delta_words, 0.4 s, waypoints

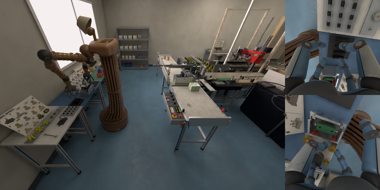R -974 917 1695, -4 99 -10, 91 -1 -43, 22, tips 0 -21 178, 116 0 177, 1 20 178, -115 0 177. L -1002 905 1252, 0 100 0, -60 0 -80, 66, tips 0 42 179, 43 0 179, 0 -43 179, -43 0 179. Base. Camera 1101, 0 58 82, 100 0 0

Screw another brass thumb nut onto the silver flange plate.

R down 1 cw 15 close 14t500511496i500500500m500485493r500500500 L near 1 close 1t500500500i500500500m500500500r499500500 B500500500
